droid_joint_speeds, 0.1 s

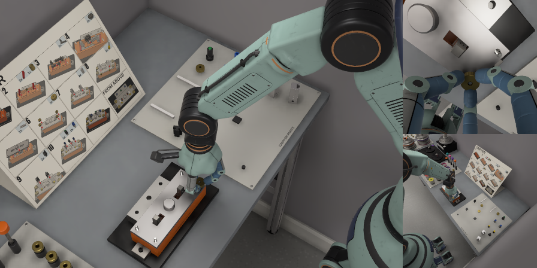R joints -22 24 112 -4 37 104, 407 170 72, 0 0 -100, 19 -98 0, 17, tips 0 -16 146, 16 7 146, -14 9 146. Torso joints 287. Base. Camera 47 704 1153, 32 -49 -81, -83 -56 0

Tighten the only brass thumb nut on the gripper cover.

[0.00, 0.00, 0.00, 0.00, 0.00, 0.00, 0.88, 0.000, 0.000, 0.000, 0.000, 0.000, 0.000, 0.000, 0.000, 0.000, 0.000, 0.000, 0.000, 0.00]
